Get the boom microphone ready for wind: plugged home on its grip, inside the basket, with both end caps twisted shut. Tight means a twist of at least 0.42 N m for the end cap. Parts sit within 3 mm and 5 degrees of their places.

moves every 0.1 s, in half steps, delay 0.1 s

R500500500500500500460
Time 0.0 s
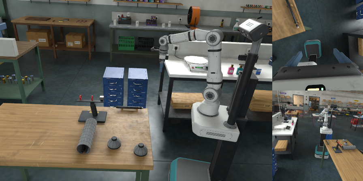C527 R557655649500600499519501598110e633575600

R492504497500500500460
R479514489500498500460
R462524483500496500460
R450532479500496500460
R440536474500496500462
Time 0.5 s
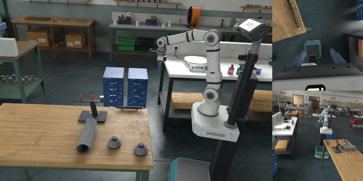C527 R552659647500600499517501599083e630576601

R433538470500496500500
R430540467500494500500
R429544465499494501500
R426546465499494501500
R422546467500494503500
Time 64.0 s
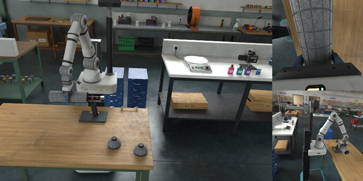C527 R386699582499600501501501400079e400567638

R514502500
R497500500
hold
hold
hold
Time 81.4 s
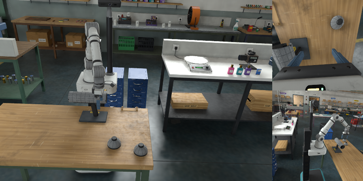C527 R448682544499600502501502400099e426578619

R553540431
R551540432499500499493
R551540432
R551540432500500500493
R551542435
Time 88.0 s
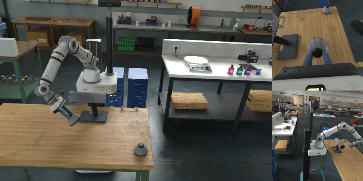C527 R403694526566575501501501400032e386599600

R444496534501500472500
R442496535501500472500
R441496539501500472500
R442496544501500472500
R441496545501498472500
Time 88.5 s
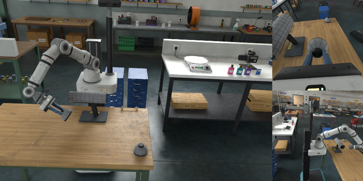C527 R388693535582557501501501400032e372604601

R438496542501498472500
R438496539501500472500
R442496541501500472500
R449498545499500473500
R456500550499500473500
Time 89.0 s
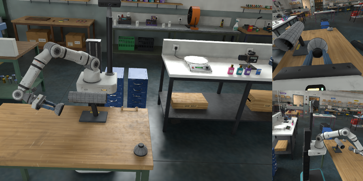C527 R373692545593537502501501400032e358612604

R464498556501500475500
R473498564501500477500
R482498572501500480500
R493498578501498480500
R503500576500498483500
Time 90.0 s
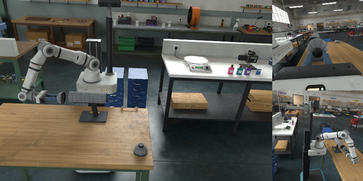C527 R366692579600501501501500400032e345614614

R518500513
hold
R500500500
R500500500499500499500
hold
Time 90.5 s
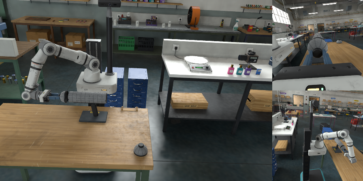C527 R370692582600501502502501400032e346612615

hold
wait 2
R503498497
R504498496
R506500497
R504500499
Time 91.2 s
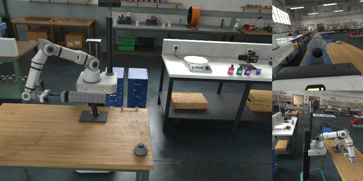C527 R371692582600500502502500400032e346612614

R504498499
R504498499
R504498499
R504498499
R504498499
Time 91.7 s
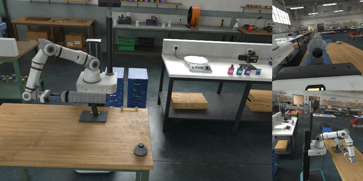C527 R372692581600500501501500400032e347612614

R504498499
R504498499
R506500500
R506500500
R506500500
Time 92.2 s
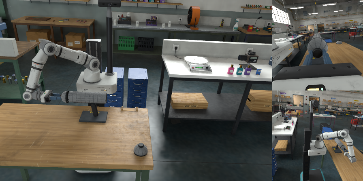C527 R373691581600500501501500400032e347611614

R506498500
R506498500
R504500502
R504500502
R504500502
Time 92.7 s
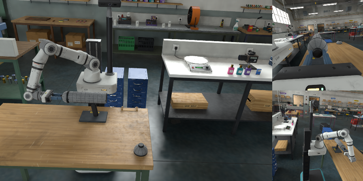C527 R374691581600500501501500400032e348611613

R504498502
R504500502
R504500502
R507500502
R508500500
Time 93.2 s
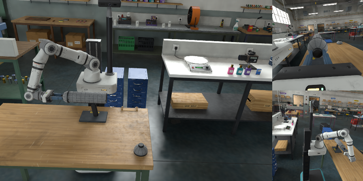C527 R375691581600500502502500400032e348610613

R507498499
R504498499
R504498499
R506500500
R506500497
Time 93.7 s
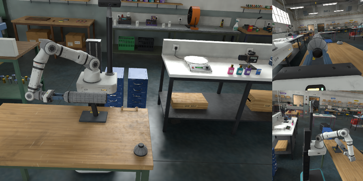C527 R377691581600501502502500400032e349610613

R500500500
hold
hold
hold
hold
hold
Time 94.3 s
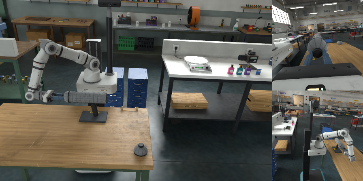C527 R377691581600500502502500400032e349610613

R501500499504500499500
R501500499513500499500
R503500497520500501500
R504500499524500499500
R503502500525500501500
R503502500525500501500
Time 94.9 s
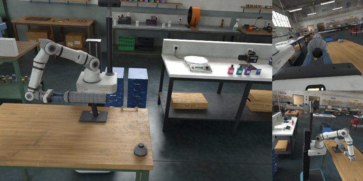C527 R377691581600500502502510400032e349610613

R503502500525500501500
R503502500525502501500
R504502499525502501500
R504502499525500501500
R504502499525500501500
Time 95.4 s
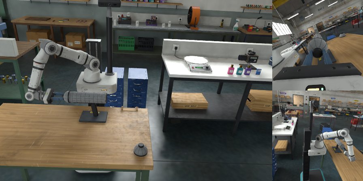C527 R377691581600500502502533406032e349610613

R503502497525500501500
R504502499525500501500
R504502499524502499500
R503502500525502501500
R503502500525500501500
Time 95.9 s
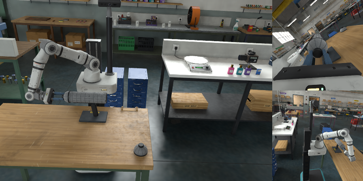C527 R377691581600500502502553415032e349610613

R504502499525500501500
R504502499525500501500
R504502499523500501500
R503502500517500500500
R500500500497500500500
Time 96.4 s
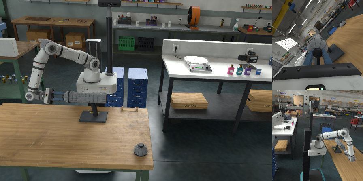C527 R377691581600500502502569428032e349610613

hold
hold
hold
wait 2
R501500499504502499500
R501500499507502499500
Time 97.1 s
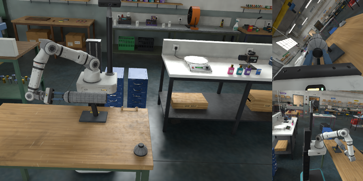C527 R377691581600500502502569427032e349610613

R501500499508500500500
R503500500508500500500
R501500501511500500500
R501500501513500499500
R501500501511500500500
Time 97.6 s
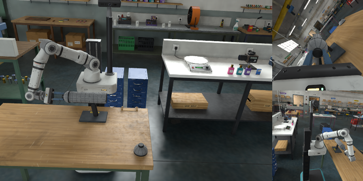C527 R377691581600499502501574433032e349610613

R501500501511500500500
R501500501510500499500
R501500501507500499500
R501500501506500500500
R503500500506500500500
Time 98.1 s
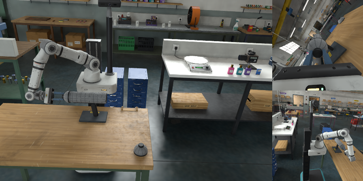C527 R377691581600499502501578438032e349610613

hold
R501500501506500500500
hold
R501500501506500500500
R501500501506500500500
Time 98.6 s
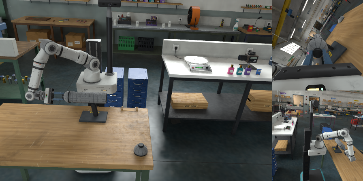C527 R377691581600499501501580440032e349610613

R501500501506500500500
R501500501506500500500
hold
R503500500506500500500
R503500500506500500500
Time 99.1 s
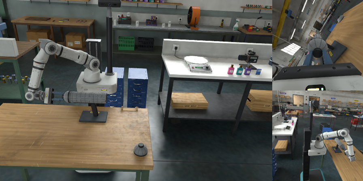C527 R377691581600499501501581442032e349610613

R501500501506500500500
R501500501506500500500
R501500501506500500500
R501500501506500500500
R501500501506500500500
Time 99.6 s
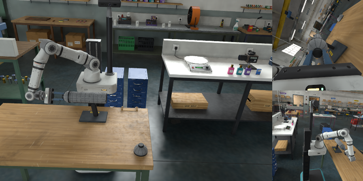C527 R377691581600499501501583444032e349610613

R503500500506500500500
R501500501506500500500
R501500501506500500500
R501500501507500499500
hold
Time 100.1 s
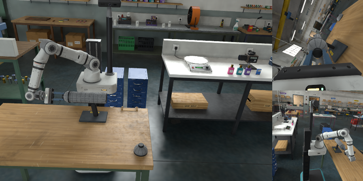C527 R377691581600499501501585447032e349610613

R503500500506500500500
R503500500506500500500
R501500501507500499500
hold
R501500501506500500500
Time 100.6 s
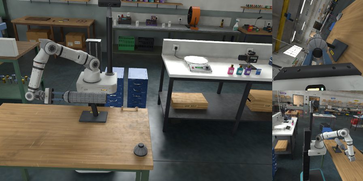C527 R377691581600499501501586449032e349610613

R501500501506500500500
R503500500508500500500
R501500501511500500500
R501500501513500499500
R501500501513500499500
